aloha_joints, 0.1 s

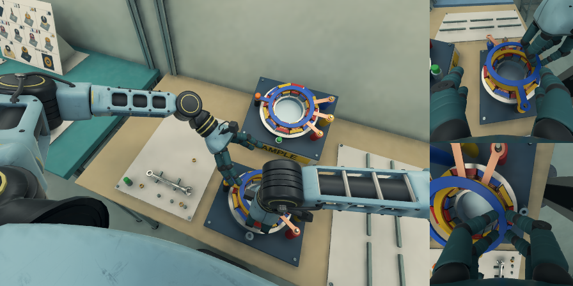R joints 77 25 -104 125 -113 82 104, 290 -29 987, 4 0 -100, -100 1 -4, 7, tips 19 -11 130, 19 12 131, -19 12 131, -19 -11 131. L joints 68 56 -95 107 128 -42 12, 397 50 1030, -12 -81 -57, -99 15 0, 112, tips 18 66 131, 19 -66 131, -19 -66 131, -19 66 131. Torso joints 842. Base. Camera 120 28 1529, 51 21 -83, 38 -93 0
[1.188, 0.970, -1.659, 1.865, 2.233, -0.733, 0.215, 1.00, 0.018, 0.066, 0.131, 0.019, -0.066, 0.131, -0.019, -0.066, 0.131, -0.019, 0.066, 0.131, 1.349, 0.434, -1.823, 2.186, -1.981, 1.425, 1.819, 0.06, 0.019, -0.011, 0.130, 0.019, 0.012, 0.131, -0.019, 0.012, 0.131, -0.019, -0.011, 0.131, 0.842, 0.000, 0.000, 0.000]

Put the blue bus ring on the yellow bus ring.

[1.187, 0.970, -1.659, 1.865, 2.234, -0.733, 0.214, 1.00, 0.018, 0.066, 0.131, 0.019, -0.066, 0.131, -0.019, -0.066, 0.131, -0.019, 0.066, 0.131, 1.347, 0.427, -1.822, 2.186, -1.985, 1.425, 1.826, 0.00, 0.019, 0.006, 0.122, 0.019, -0.015, 0.115, -0.019, -0.015, 0.115, -0.019, 0.015, 0.115, 0.842, 0.000, 0.000, 0.000]
